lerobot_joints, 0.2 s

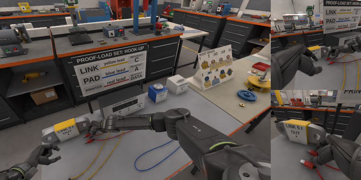R joints 56 26 -87 71 39 -20 83, 610 -23 878, 2 62 -79, 100 -3 0, 11, tips 12 23 105, 13 56 105, 5 36 62, -8 33 56, -17 33 50. L joints 71 58 -104 117 2 -28 122, 500 106 988, 13 -62 -77, -99 0 -17, 11, tips 13 -22 104, 13 -56 105, 5 -36 63, -8 -33 56, -18 -33 50. Torso joints 827. Base. Head -29 38. Camera 130 -41 1509, 69 -38 -62, -49 -87 0
{"right_j1.pos": 55.8, "right_j2.pos": 26.5, "right_j3.pos": -86.7, "right_j4.pos": 70.7, "right_j5.pos": 39.1, "right_j6.pos": -19.9, "right_j7.pos": 82.9, "right_grip.pos": 14, "right_thumb_x.pos": 12.4, "right_thumb_y.pos": 22.6, "right_thumb_z.pos": 104.8, "right_index_x.pos": 12.8, "right_index_y.pos": 55.8, "right_index_z.pos": 105.4, "right_middle_x.pos": 5.2, "right_middle_y.pos": 36.4, "right_middle_z.pos": 62.2, "right_ring_x.pos": -8.3, "right_ring_y.pos": 33.5, "right_ring_z.pos": 55.9, "right_little_x.pos": -17.5, "right_little_y.pos": 32.7, "right_little_z.pos": 49.6, "left_j1.pos": 70.5, "left_j2.pos": 58.2, "left_j3.pos": -103.7, "left_j4.pos": 117.4, "left_j5.pos": 1.7, "left_j6.pos": -28.3, "left_j7.pos": 122.5, "left_grip.pos": 14, "left_thumb_x.pos": 12.9, "left_thumb_y.pos": -22.4, "left_thumb_z.pos": 104.0, "left_index_x.pos": 12.8, "left_index_y.pos": -56.3, "left_index_z.pos": 105.2, "left_middle_x.pos": 5.0, "left_middle_y.pos": -36.5, "left_middle_z.pos": 62.7, "left_ring_x.pos": -8.4, "left_ring_y.pos": -33.4, "left_ring_z.pos": 55.6, "left_little_x.pos": -17.8, "left_little_y.pos": -32.8, "left_little_z.pos": 50.1, "t1.pos": 826.7, "forward.pos": 0.0, "left.pos": 0.0, "turn_left.pos": 0.0, "pan.pos": -29.2, "tilt.pos": 38.1}

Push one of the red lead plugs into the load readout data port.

{"right_j1.pos": 56.5, "right_j2.pos": 23.1, "right_j3.pos": -89.2, "right_j4.pos": 63.5, "right_j5.pos": 42.8, "right_j6.pos": -16.1, "right_j7.pos": 80.5, "right_grip.pos": 14, "right_thumb_x.pos": 12.4, "right_thumb_y.pos": 22.6, "right_thumb_z.pos": 104.8, "right_index_x.pos": 12.6, "right_index_y.pos": 56.1, "right_index_z.pos": 105.5, "right_middle_x.pos": 4.9, "right_middle_y.pos": 36.5, "right_middle_z.pos": 62.7, "right_ring_x.pos": -8.4, "right_ring_y.pos": 33.4, "right_ring_z.pos": 55.4, "right_little_x.pos": -17.2, "right_little_y.pos": 32.7, "right_little_z.pos": 49.5, "left_j1.pos": 70.5, "left_j2.pos": 58.2, "left_j3.pos": -103.7, "left_j4.pos": 117.4, "left_j5.pos": 1.6, "left_j6.pos": -28.2, "left_j7.pos": 122.5, "left_grip.pos": 13, "left_thumb_x.pos": 12.9, "left_thumb_y.pos": -22.4, "left_thumb_z.pos": 104.0, "left_index_x.pos": 13.1, "left_index_y.pos": -56.2, "left_index_z.pos": 104.8, "left_middle_x.pos": 5.0, "left_middle_y.pos": -36.4, "left_middle_z.pos": 62.7, "left_ring_x.pos": -8.4, "left_ring_y.pos": -33.4, "left_ring_z.pos": 56.1, "left_little_x.pos": -17.5, "left_little_y.pos": -32.7, "left_little_z.pos": 50.6, "t1.pos": 826.7, "forward.pos": -0.1, "left.pos": 0.0, "turn_left.pos": 0.0, "pan.pos": -29.2, "tilt.pos": 38.1}
